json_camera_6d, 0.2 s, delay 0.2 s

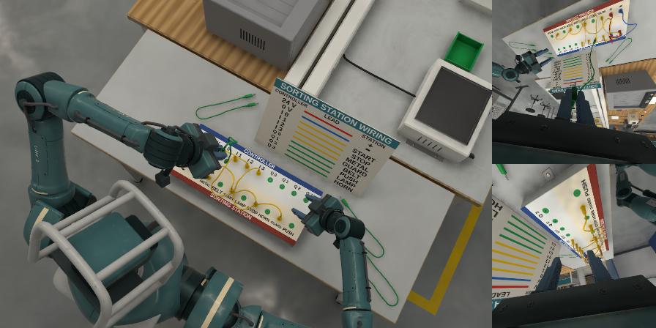R 168 121 1310, -46 -22 86, -71 68 -21, 49. L -61 -26 1005, 44 1 90, -48 -85 24, 10. Base. Camera 1511, 1 -28 -96
{"right": {"position": [0.168, 0.121, 1.310], "rotation": [0.536, 0.703, 0.468, -0.705, 0.677, -0.209], "gripper": 0.049}, "left": {"position": [-0.061, -0.026, 1.005], "rotation": [-0.762, 0.534, 0.366, -0.475, -0.845, 0.244], "gripper": 0.010}, "base": [0.000, 0.000, 0.000]}

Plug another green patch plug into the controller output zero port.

{"right": {"position": [0.168, 0.121, 1.310], "rotation": [0.536, 0.702, 0.469, -0.705, 0.678, -0.209], "gripper": 0.049}, "left": {"position": [-0.008, -0.016, 1.008], "rotation": [-0.771, 0.512, 0.378, -0.448, -0.859, 0.249], "gripper": 0.000}, "base": [0.000, 0.000, 0.000]}
